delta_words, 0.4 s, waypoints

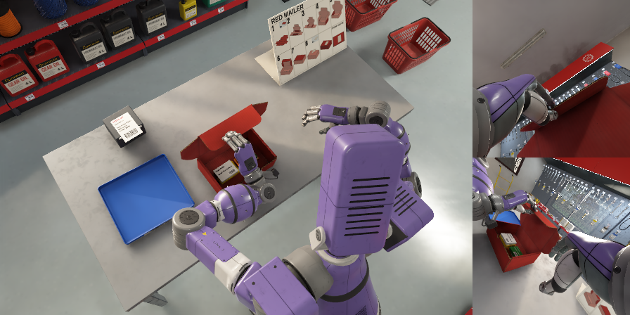R 336 1023 621, -33 94 11, -89 -34 29, 58, tips 15 11 125, 21 83 125, 4 83 125, -13 84 122. L 40 995 560, -59 15 79, 10 99 -12, 0, tips 16 -38 124, 21 -52 125, 4 -52 124, -12 -52 121. Base. Camera 1235, 5 90 43, 100 -6 0

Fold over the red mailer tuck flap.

R right 0 close 1t500500500i500499500m500499500r500499500 L right 0t502488496i499506498m501508496r500503499 B500500500
